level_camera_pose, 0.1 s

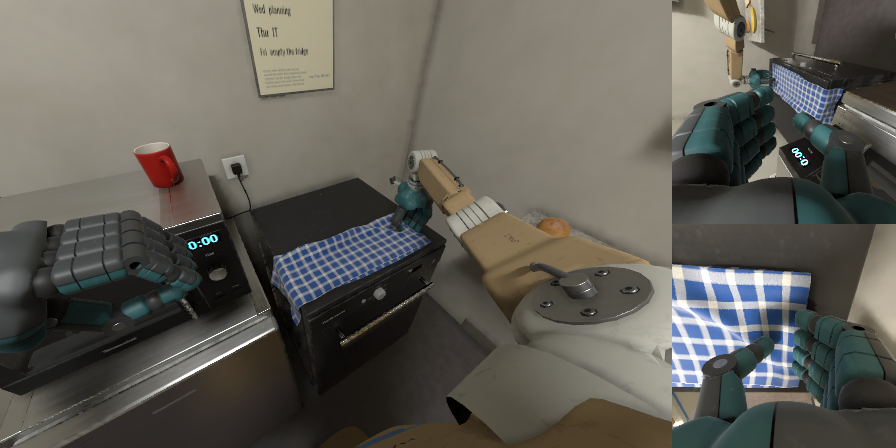R 276 576 705, 1 100 5, 84 -3 55, 28, tips 0 -28 180, 43 25 183, 14 25 183, -14 25 183, -43 25 183. L -235 264 204, 69 52 51, -38 86 -35, 26, tips 0 27 180, 43 -24 183, 14 -24 183, -14 -24 183, -43 -24 183. Head -31 39. Camera 604, 0 63 77, 100 0 0
R569644426501600505584497555028t500500500i500500500m500500500r500500500l500500500 L441566301569552551462586465026t500500500i500500500m500500500r500500500l500500500 E500500

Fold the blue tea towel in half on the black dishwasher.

R568645426501600505584496555021t500503501i500495500m500495500r500495500l500495500 Lm500499500
